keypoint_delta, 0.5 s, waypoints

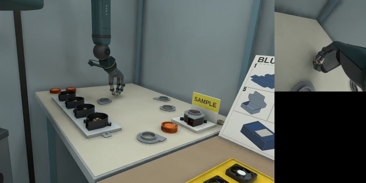R -97 253 986, 0 100 1, 61 -1 79, 22, tips 14 27 125, 24 63 126, 6 65 125. Base. Camera 286, 1 24 97, 100 -5 0

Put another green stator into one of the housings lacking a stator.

R418460463511501510489501490t502513497i499494498m500496498 B500500500
